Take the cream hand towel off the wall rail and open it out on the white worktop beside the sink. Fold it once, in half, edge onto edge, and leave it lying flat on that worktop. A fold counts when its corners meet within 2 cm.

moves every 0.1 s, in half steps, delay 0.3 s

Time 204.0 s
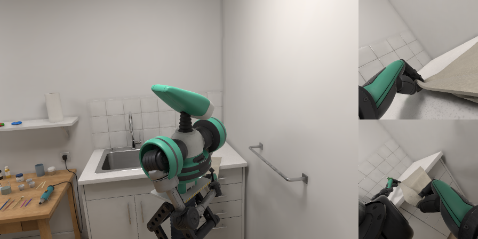C514 R528689618434521572574502567000t516541625i516552626m506545563r490543556l478542551e497675495 L509689724539567563464574444000t512458624i521450625m504450627r488453622l472450610e511673604

R470540483484486512500e489504500 L469500480500502500500e475490488
R464536483484486512500e489504500 L468500479500502500500e478492488
R460532482484486515500e486506501 L468500479500502500500e478492491
R458526481485486513500e489504498 L469498480500502500500e480492492
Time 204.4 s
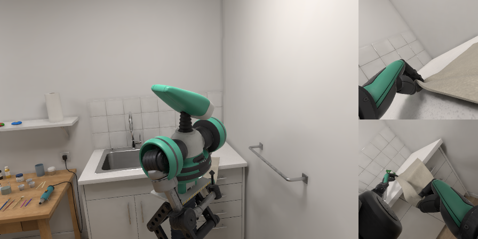C514 R523697615428522565569514571000t516541625i516552626m506545563r490543556l478542551e494677497 L504689720540567562464574444000t512458624i521450625m504450627r488453622l472450610e507672602

R462524482485486511500e487504499 L474500481500502500500e483492492
R471516487488490508500e486504503 L480500487
R483510492492494506500e487504505 L487500491
R493504496e493502505 L493500496
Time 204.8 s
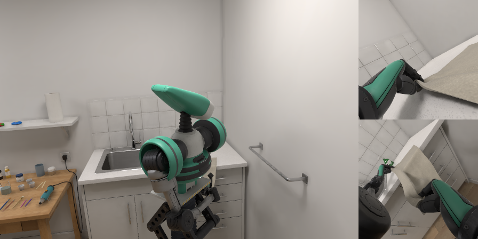C514 R514703611419521555559528576000t516542625i516552626m506545563r490543556l478542551e491678496 L497689716541567562462574445000t512458624i521450625m504450627r488453622l472450610e503671600

hold
R500498500
hold
hold
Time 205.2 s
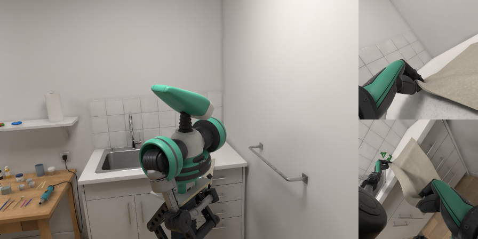C514 R510705609417521551555534576000t516542625i516552626m506545563r490543556l478542551e488678497 L495689714541567562462574445000t512458624i521450625m504450627r488453622l472450610e501670598

R500500500
hold
hold
hold
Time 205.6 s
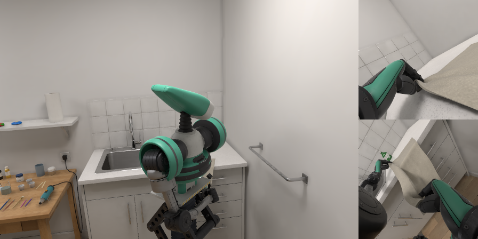C514 R510705609417521551555534576000t516542625i516552626m506545563r490543556l478542551e488678497 L495689714541567562462574445000t512458624i521450625m504450627r488453622l472450610e501670599

hold
hold
hold
hold
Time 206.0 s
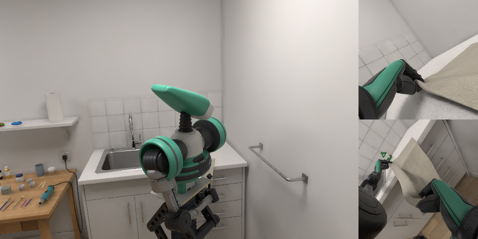C514 R510705609417521551555534576000t516542625i516552626m506545563r490543556l478542551e488678497 L495689714541567562462574445000t512458624i521450625m504450627r488453622l472450610e501670599

hold
hold
hold
hold
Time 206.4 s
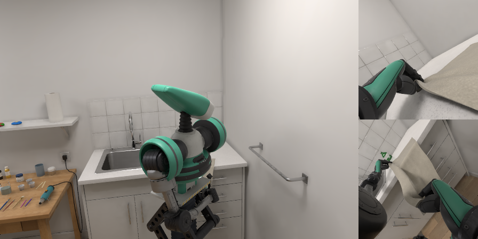C514 R510705609417521551555534576000t516542625i516552626m506545563r490543556l478542551e488678497 L495689714541567562462574445000t512458624i521450625m504450627r488453622l472450610e501670599

Rt505539477i509463476
Rt502521489i504479489m500499503r500498502l501499502
Rt500495498i500507499m500500506r500498506l501498505
Rt499481500i498521501m500499506r500498509
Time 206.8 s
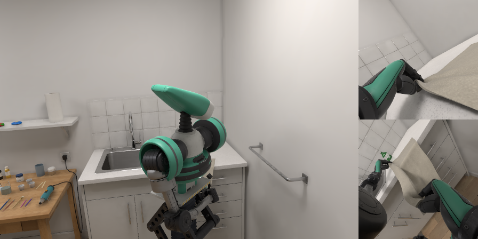C514 R510705609417521551555534576000t516542625i516552626m506545563r490543556l478542551e488678497 L495689714541567562462574445000t512458624i521450625m504450627r488453622l472450610e501670599

Rt499480500i498521500l500499503
Rm500500502r500500504l500500502
Rt500495500i500503499m500500502l500500502
Ri500499500m500500502
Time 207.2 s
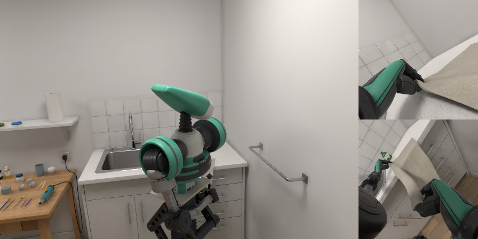C514 R510705609417521551555534576001t516536624i516560625m506544569r490540562l479540555e488678497 L495689714541567562462574445000t512458624i521450625m504450627r488453622l472450610e501670599

Rt500501500i500498500m500500502l500500502
Rm500500502
Rm500500502
Rm500500502l500499501
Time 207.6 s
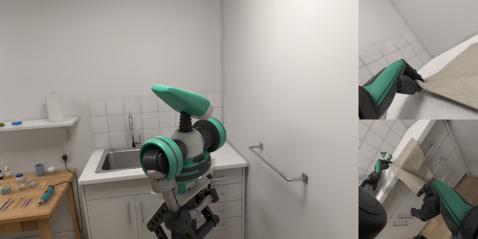C514 R510705609417521551555534576022t515521624i515573625m506544571r490540566l479540558e488678497 L495689714541567562462574445000t512458624i521450625m504450627r488453622l472450610e501670599

hold
hold
L500500503
R503500497 L503500511
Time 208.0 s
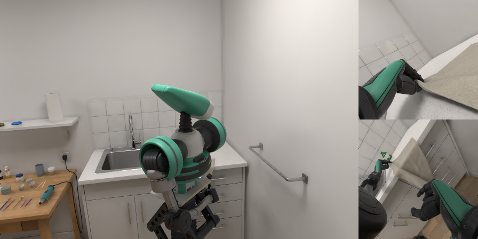C514 R510705609417521551555534576021t515522624i515572625m506544574r490540566l478539560e488678497 L495689714541567562462574445000t512458624i521450625m504450627r488453622l472450610e501670599

R505502494 L507500522
R508504491 L512500538
R514502488500502500500 L516500550500498500500
R522500482500506500500 L518500557500496500500
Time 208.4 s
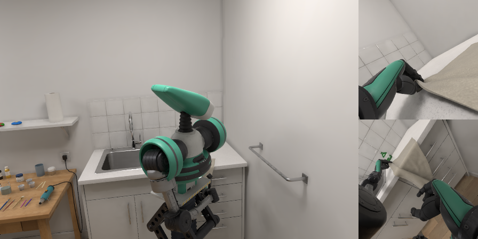C514 R511705609417521551555534576021t515522624i515572625m506544574r490540566l478539560e488678497 L495689716541567562462574445000t512458624i521450625m504450627r488453622l472450610e501670599

R533496476503512500500 L520500559500494500500
R542494468504520498500 L521498560500492500500
R544492467503522497500 L521500554500492500500
R534494474503518497500 L515500540500494500500
